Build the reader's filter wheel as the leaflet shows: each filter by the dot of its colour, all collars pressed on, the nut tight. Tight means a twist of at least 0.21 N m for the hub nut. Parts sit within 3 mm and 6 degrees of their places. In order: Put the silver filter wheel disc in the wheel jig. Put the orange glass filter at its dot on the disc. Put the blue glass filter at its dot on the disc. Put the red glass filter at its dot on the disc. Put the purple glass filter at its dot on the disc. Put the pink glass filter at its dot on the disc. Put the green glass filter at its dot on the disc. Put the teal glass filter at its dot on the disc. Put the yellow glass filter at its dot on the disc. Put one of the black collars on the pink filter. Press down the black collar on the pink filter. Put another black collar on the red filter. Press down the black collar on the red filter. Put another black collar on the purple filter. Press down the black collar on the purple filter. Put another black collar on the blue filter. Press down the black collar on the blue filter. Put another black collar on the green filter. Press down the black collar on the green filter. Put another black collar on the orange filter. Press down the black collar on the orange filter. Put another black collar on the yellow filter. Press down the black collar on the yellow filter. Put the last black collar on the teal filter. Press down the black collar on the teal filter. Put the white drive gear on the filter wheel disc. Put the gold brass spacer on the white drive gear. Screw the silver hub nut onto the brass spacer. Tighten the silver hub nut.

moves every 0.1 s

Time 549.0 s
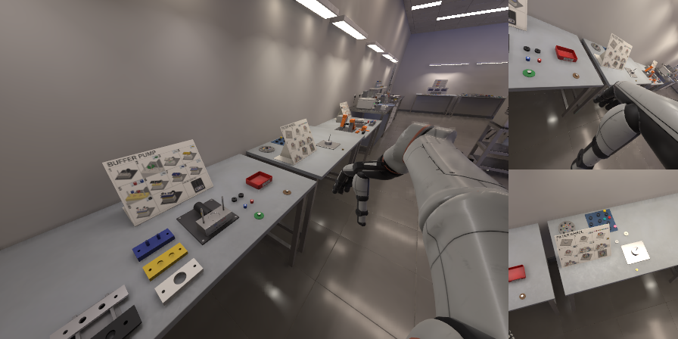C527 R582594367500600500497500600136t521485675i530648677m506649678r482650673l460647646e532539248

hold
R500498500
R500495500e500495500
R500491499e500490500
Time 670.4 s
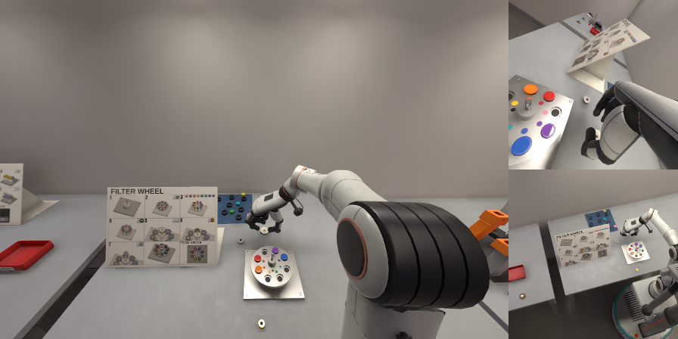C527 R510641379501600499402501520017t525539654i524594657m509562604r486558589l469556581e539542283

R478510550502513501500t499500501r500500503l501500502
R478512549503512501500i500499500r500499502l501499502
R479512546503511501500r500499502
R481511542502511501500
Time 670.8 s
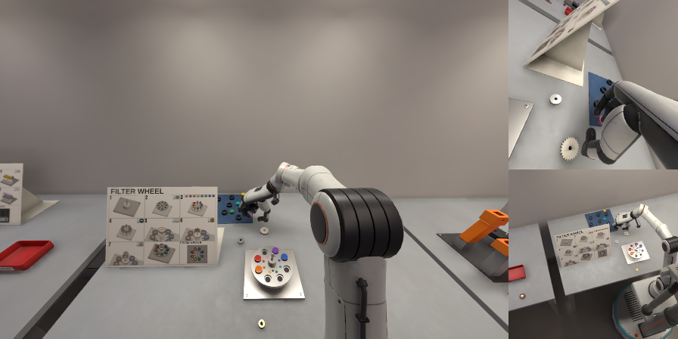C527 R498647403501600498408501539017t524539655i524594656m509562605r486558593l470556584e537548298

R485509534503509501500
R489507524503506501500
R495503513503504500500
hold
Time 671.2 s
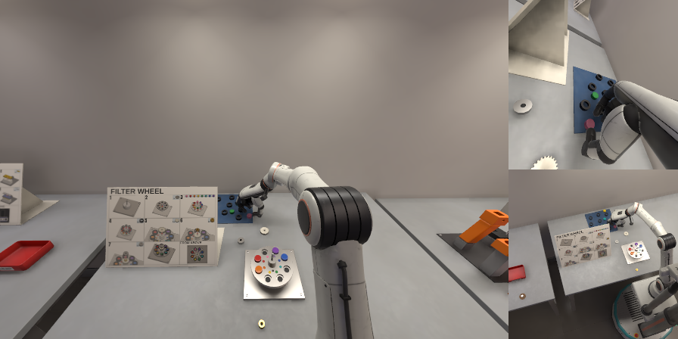C527 R493651414500600498412501548017t524539655i524594656m509562605r486557593l470556584e534553306

R500498500502500501500
hold
hold
hold
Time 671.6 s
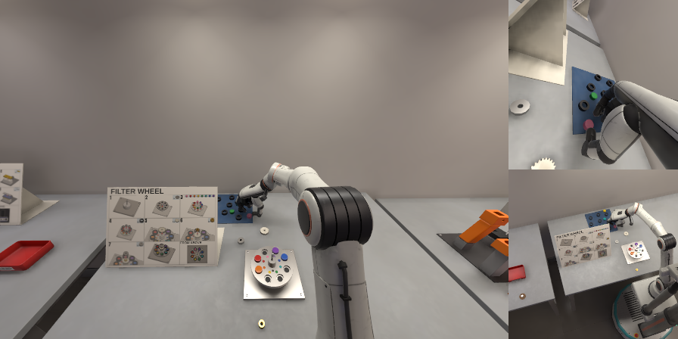C527 R493650415500600500412500548017t524539655i524594656m509562605r486557593l470556584e535553306

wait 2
R501502499
R500504499
R500506499
R500507499
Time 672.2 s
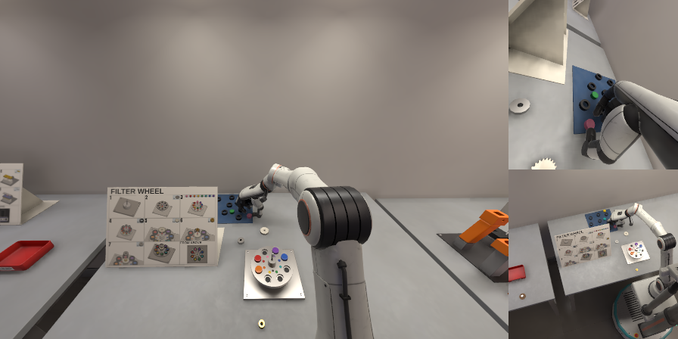C527 R493652415500600500412500548017t524539655i524594656m509562605r486557593l470556584e534553306

R501507499
R501506499
R501504499
hold
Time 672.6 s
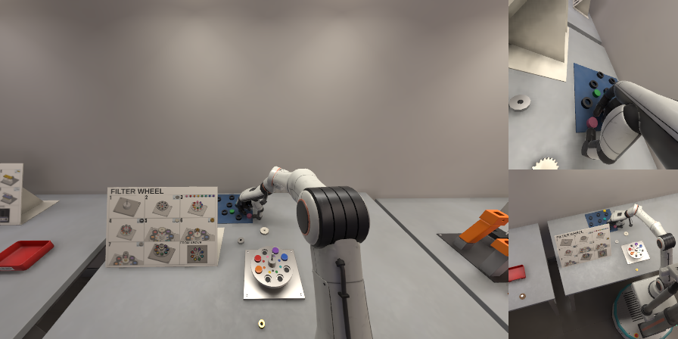C527 R493655415500600500412500548017t524539655i524594656m509562605r486557593l470556584e534554307

R500500499
Rt500503500i500497500
Rt501505500i501495500
hold
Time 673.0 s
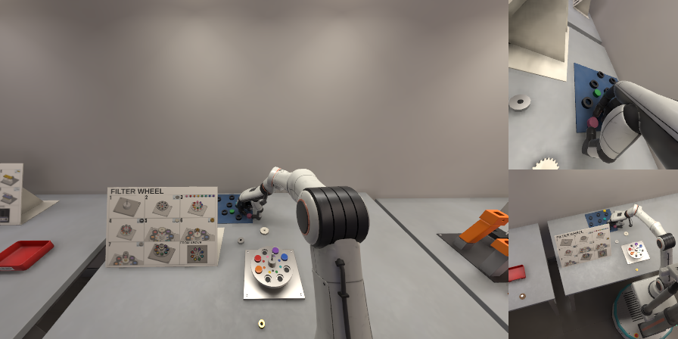C527 R493656415500600500412500548012t524543655i525591657m509562605r486557593l470556584e534554307

Ri500495500
Rt500502500i500495500
Ri501495500
R501499499t500499499i501499499
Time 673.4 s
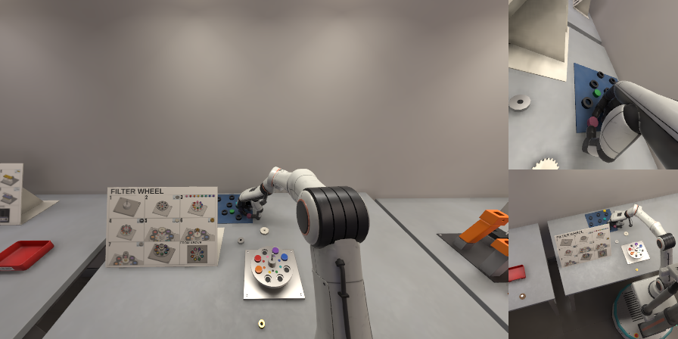C527 R493656415500600500412500548009t525544655i525587657m509562605r486557593l470556584e534554307

Rt500501498i500497498m500500497r500500497l501500498
R501499499t500503498m500499495r500500496l501501496
R501497499t500505498i500495498r500500496
R501495499m500500495r500500496l501501496
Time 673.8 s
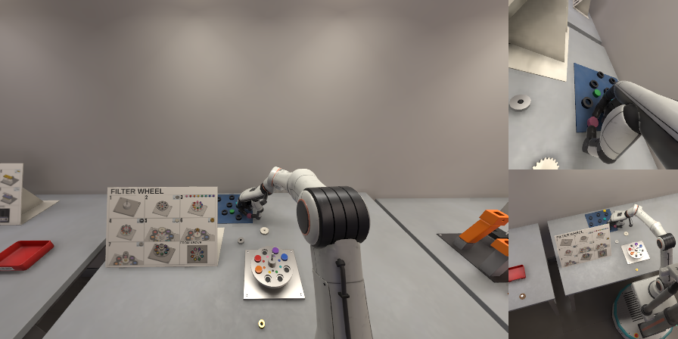C527 R493655415500600500412500548008t524544654i525586656m509561601r486557589l470556581e534554307

R500492499m500500495r500500496l501501497
R500490499t501504499r500501496l501501497
R501491499m500500496r500501496l500501497
R501492499m500500496r500501496l500500497
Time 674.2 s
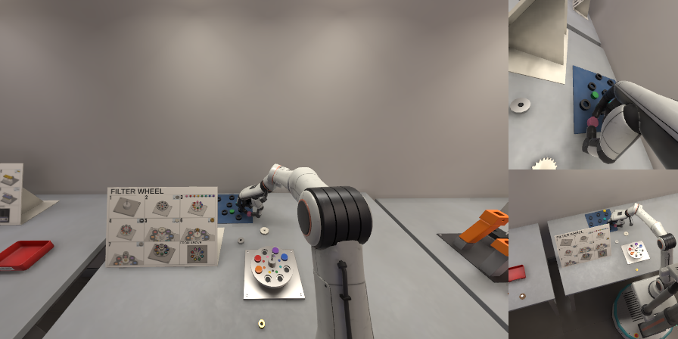C527 R493652415500600500412500548008t525544654i525586656m509561596r486558585l470558577e534553306

R501494500m500500496r499501496l500501497
Rm500501496r499501496l500501497
R500499499
Rm500502498r500502498l500501498
hold
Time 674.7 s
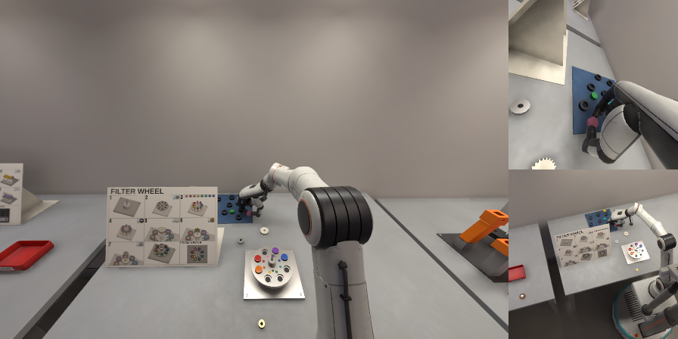C527 R493651415500600500412500548009t525544654i525586656m509563590r486560580l469559573e534553306

hold
R503497493
R505495485
R508491473500501500500
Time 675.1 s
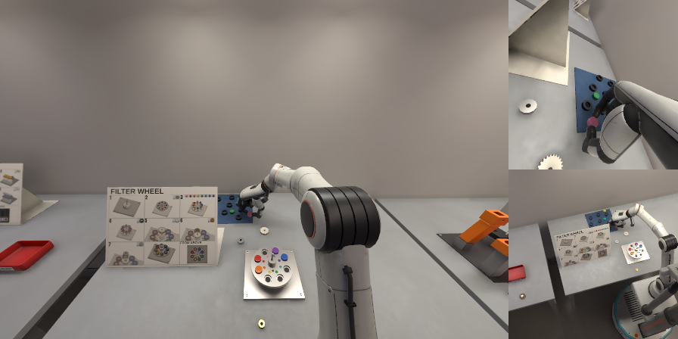C527 R494650412500600500412500548009t525544654i525586656m509563590r486560580l469560572e535551303

R511490463
R514489455500501500500
R515489450499502500500
R515489449
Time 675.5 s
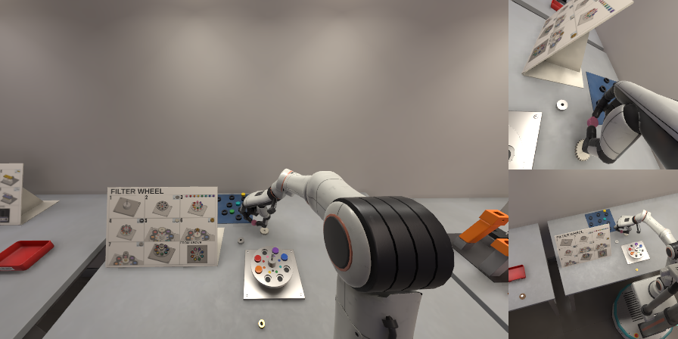C527 R500645391499600501414499551009t525544654i525586656m509563590r486560580l469560572e537542285

R515489449498501499500
R515490449498501499500
R515491448498501500500
R514495453498501500500
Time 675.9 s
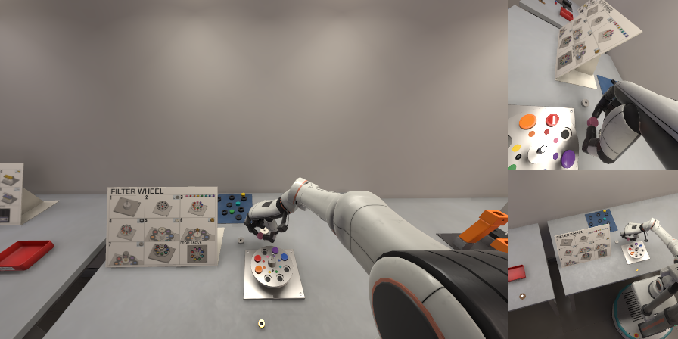C527 R507641369499600502415498553009t525544654i525586656m509563590r486560580l469560572e539538262

R513498459498501499500
R509500471498501499500
R506500481
R503500491
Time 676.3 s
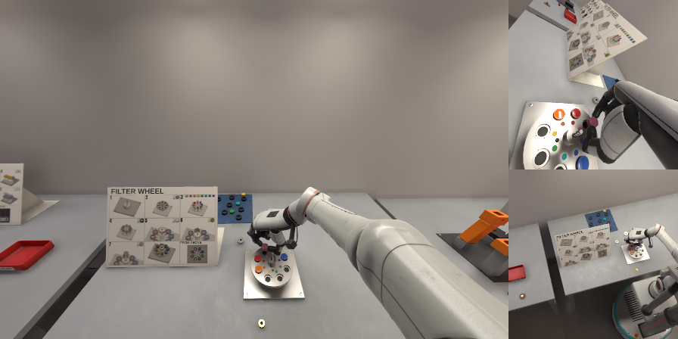C527 R510641358500600501416499554009t525544654i525586656m509563590r486560580l469560572e538539248

hold
hold
hold
hold
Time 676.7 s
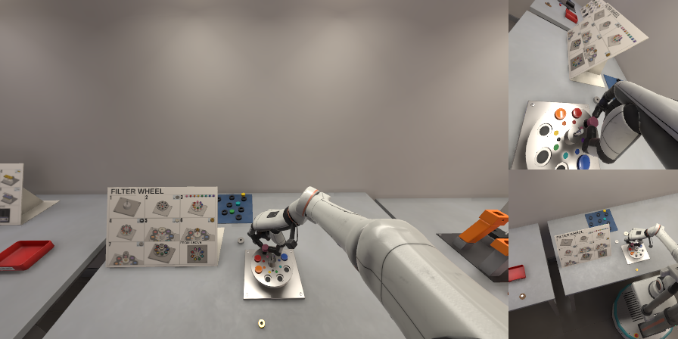C527 R510641357500600500416500554009t525544654i525586656m509563590r486560580l469560572e538538248

hold
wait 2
R500500498
R499501497
R499501498
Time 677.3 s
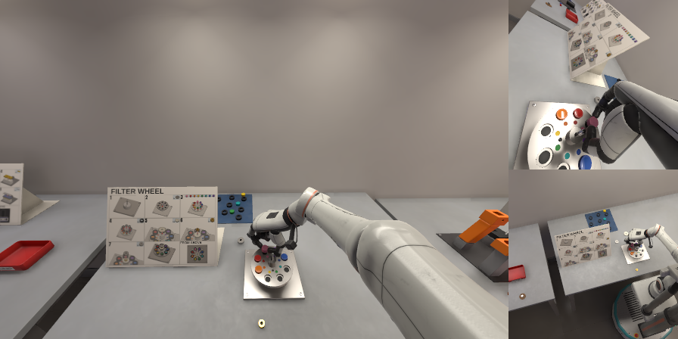C527 R510641357500600500416500554009t525544654i525586656m509563590r486560580l469560572e538539247

R500502500
R501503500
R501505499
R500505499
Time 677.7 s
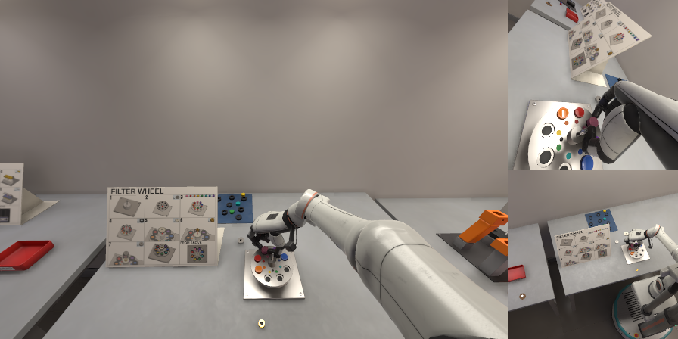C527 R510643357500600500416500554009t525544654i525586656m509563590r486560580l469560572e538538248

R500505500t500503499i500497499m500501499
R501503500t500501500i500499500m500500499
Rt500499500i500501500m500499500
Rt500498500i500501500m500499501
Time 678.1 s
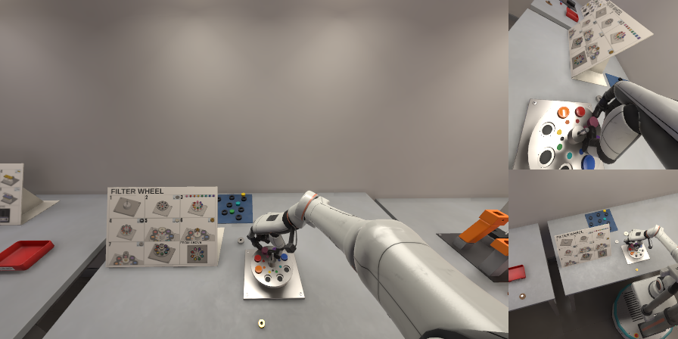C527 R510644357500600500416500554010t525543654i525587656m509563589r486560580l469560572e538538249

Rt500498500i500502500
Rt500498500i500502500
hold
Rt501500500
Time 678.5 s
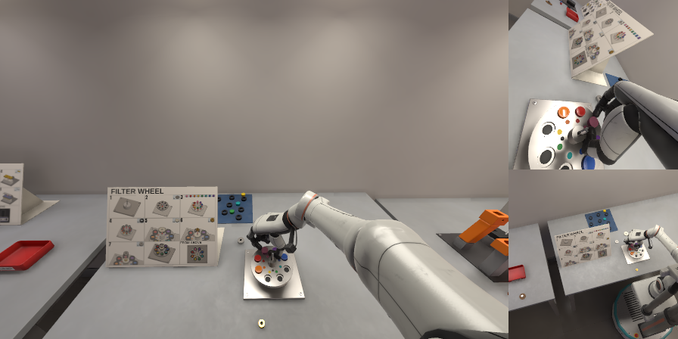C527 R510644357500600500416500554013t525541654i525589656m509563590r486560580l469560572e538538249

Rt500501500
Ri499501500
hold
R500499500
hold
Ri500501500m500500503r500499502l500499502
Rm500499508r500499505l500498505
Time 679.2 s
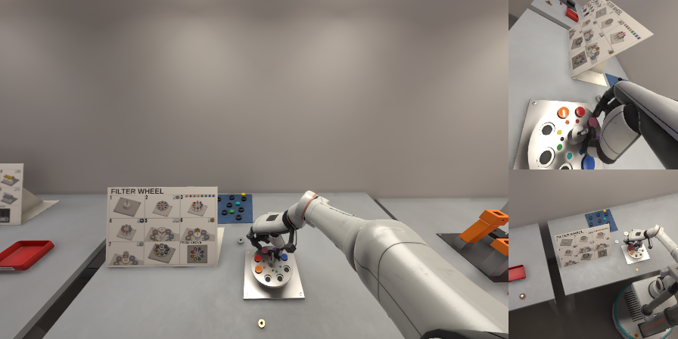C527 R510644357500600500416500554013t525542654i525590656m509563591r486560580l469559573e538538249

R500499500t500499500i500501500m500500508r500498505l501496506
R500494501m500500509r500498509l501498507
R498489504m500500508l500500505
R493488512500499500500m500500503r500499506l500501504
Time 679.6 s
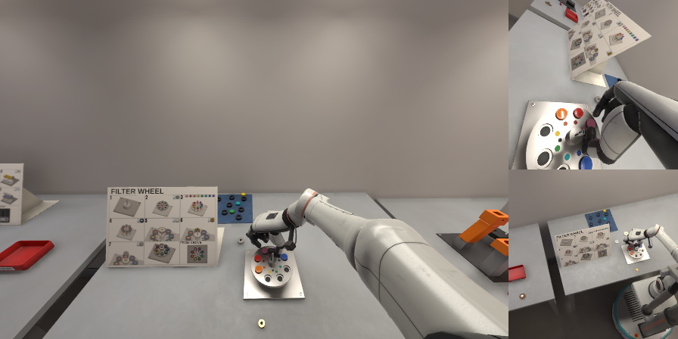C527 R510643357500600500416500554014t525542654i525591656m509562600r486557588l469556580e538538248

R487490522m500500503l501500502
R481494533500498500500m500500502r500500503l501500502
R478499540500497500500l501499502
R475503544
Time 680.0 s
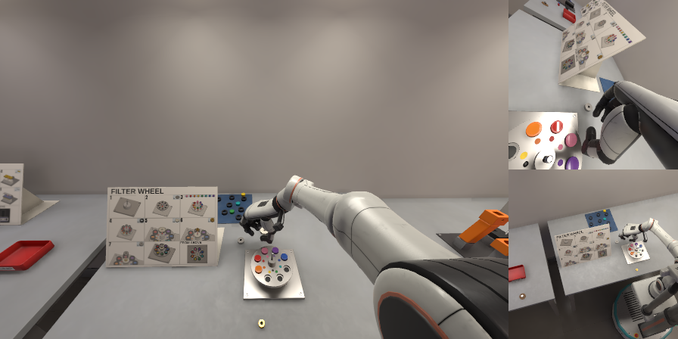C527 R501639371501600499414501551014t525541654i525591656m509562605r486557593l470556583e538538263

R474505545501498501500
R473507546502497501500
R474509545502497501500
R473509545
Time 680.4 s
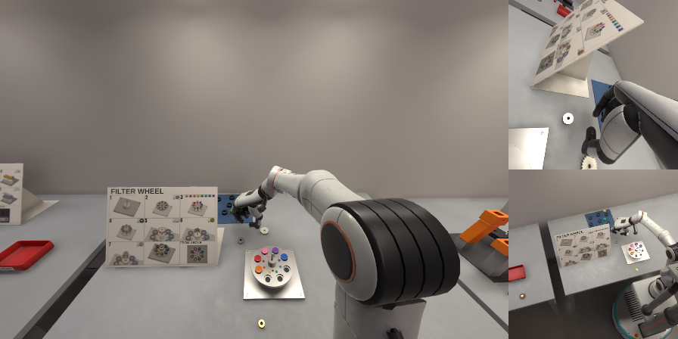C527 R489643391501600498412502547014t525541654i525591656m509562605r486557594l470556584e535543285

R474509544502498502500
R474509545502497502500
R475510545502498501500
R477509541502498501500
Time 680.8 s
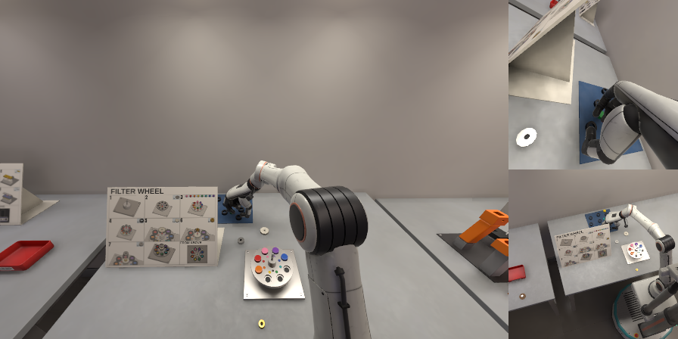C527 R478648411501600498410502544014t525541654i525591656m509562605r486557594l470556584e529553305

R479506535
R485504526502499501500
R490502517
hold
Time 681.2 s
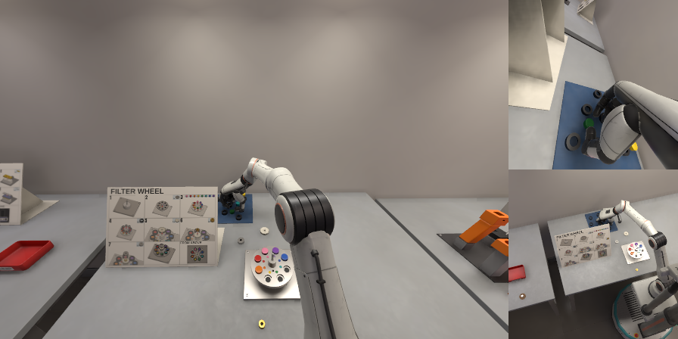C528 R471650422501600498409502542014t525541654i525591656m509562605r486557594l470556584e526562316

R500499501502500501500
hold
hold
hold
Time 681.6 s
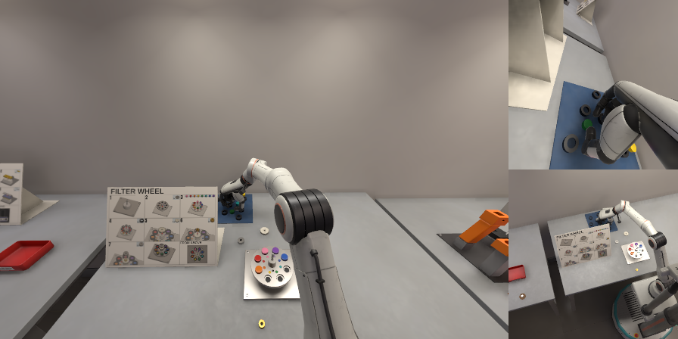C527 R470650423500600500409500542014t525541654i525591656m509562605r486557594l470556584e526562316

hold
hold
R502501500
R502504500
R502507499
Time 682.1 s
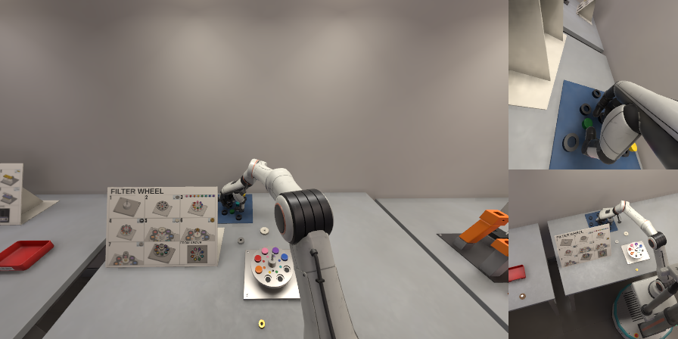C527 R470652424500600500409500542014t525541654i525591656m509562605r486557594l470556584e526562316

R501508498
R501507499
R501505499
R501502499
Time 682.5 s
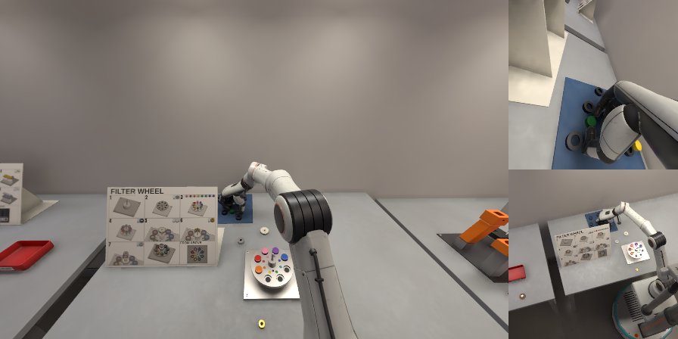C527 R470655423500600500409500542014t525541654i525591656m509562605r486557594l470556584e526563317

R500501499
hold
R501499499
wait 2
Rt500503500i500497500
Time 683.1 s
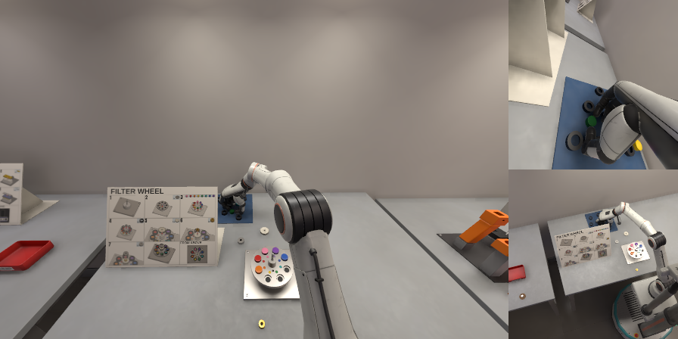C527 R470656423500600500409500542014t525541654i525591656m509562605r486557594l470556584e525563317

Rt500505500i501495500
hold
Rt500503500i501495500
Rt500498500i500499500
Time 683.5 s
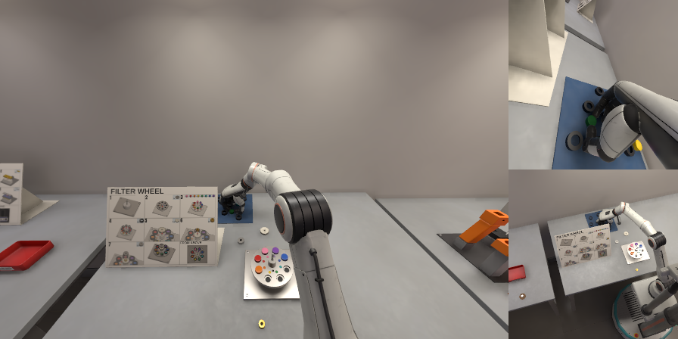C527 R470656424500600500409500542008t525545655i526587657m509562605r486557594l470556584e525563317

Rt500500499i500498499m500500498r500500498l500500499
Rt500502498i500497498m500499495r500500496l501500496
R501497499t500505498i500496498
R501495499t500504499m500500495r500500496l501501496
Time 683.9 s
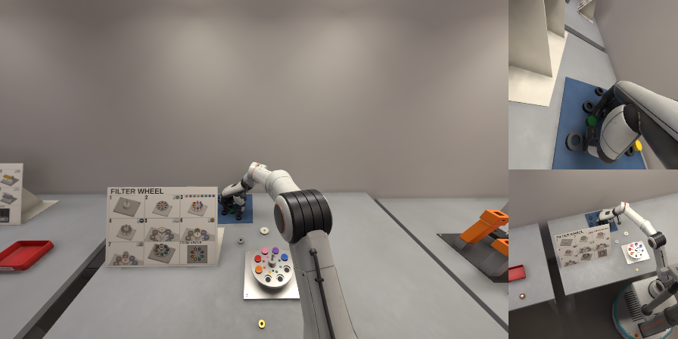C527 R470655423500600500409500542007t524545654i525586656m509561601r486557590l470556581e526563317

R501492500m500500495r500500496l501501496
R500491500i501496499r499500496
R500490499t501504499m500500496r499501496l500501497
R501491499m500500496r500501496l500501497
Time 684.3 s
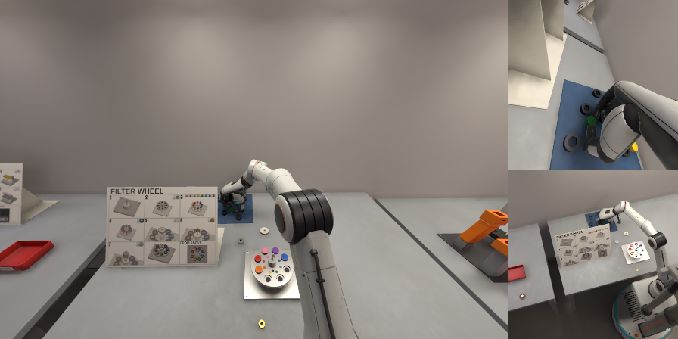C527 R470652424500600500409500542007t525545654i526586656m509561595r486557585l470557577e526562316

R501494499i500496498m500500496r500501496l500501497
Rm500501496r500501496l500501497
hold
Rm500502498r499502498l500501498
R502499498
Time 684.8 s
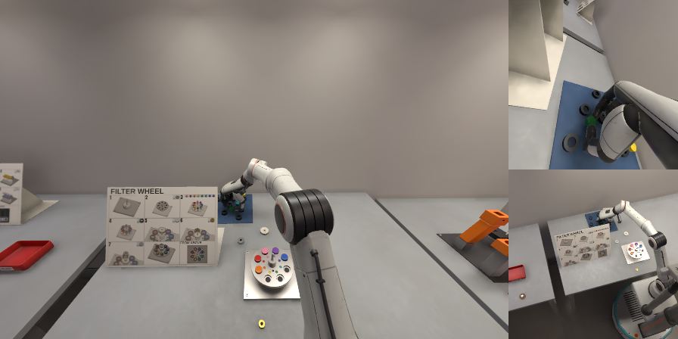C527 R470651424500600500409500542007t525545654i525586656m509563590r486558581l469559573e526562316

R503498495500502500500
R505497491500505500500m500501499r500502499
R509494485500509500500
R512493479500513500500
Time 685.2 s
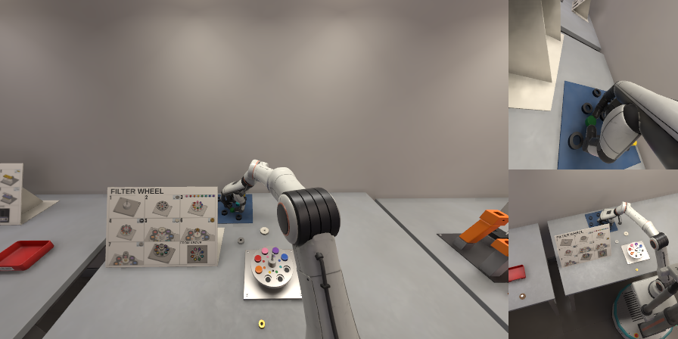C528 R472650420500600500413500549008t525545654i525586656m509564589r486560580l469559572e527558311

R515491474501516500500
R516490471501517500500
R516488470500517500500
R516488470499517499500
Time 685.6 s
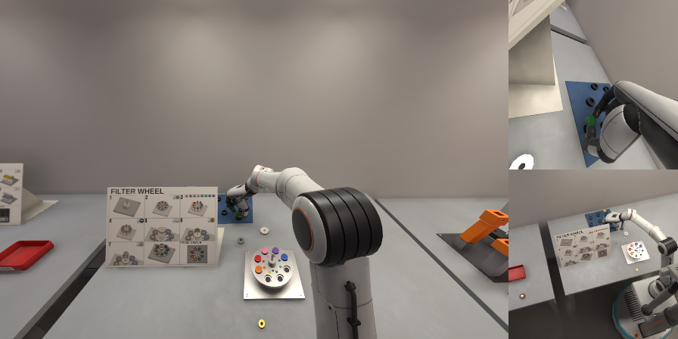C527 R478647410499600500426499567008t525545654i525586656m509564589r486561579l469559572e530546294

R516488471499517499500
R517488471500518499500
R517488470500518499500
R516488470499517499500
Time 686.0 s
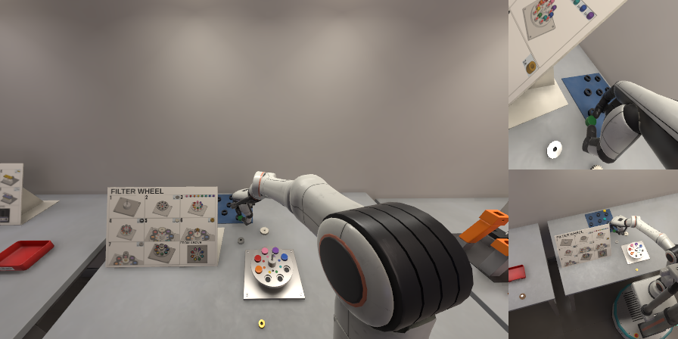C527 R486641396498600501451498587008t525545654i525586656m509564589r486561579l469559572e534540275

R516488471499517498500
R516487471499518498500
R516487470499518499500
R517488471499517498500
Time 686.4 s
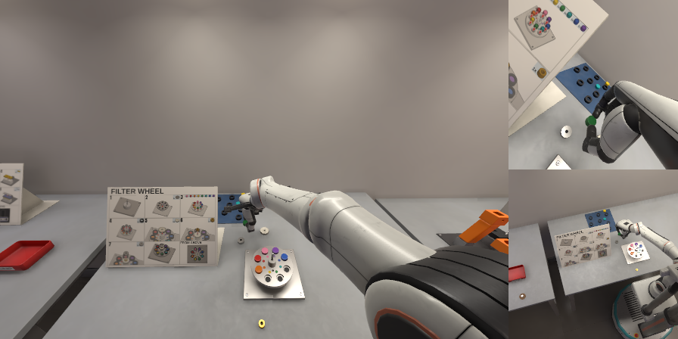C527 R493636383498600501476499597008t525545654i525586656m509564589r486561579l469559572e538538258

R517488471499517498500
R516488472499518498500
R516488472499518498500
R517489472498518499500
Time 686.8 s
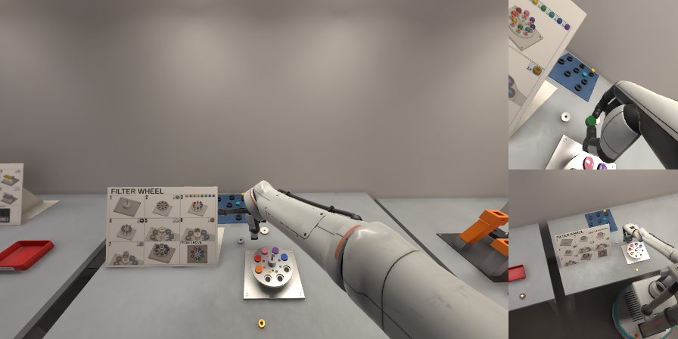C527 R500631370499600502504498600008t525545654i525586656m509564589r486561579l469559572e544539244

R517489471498518499500
R517490471498518498500
R517491471499518498500
R517493472499518499500
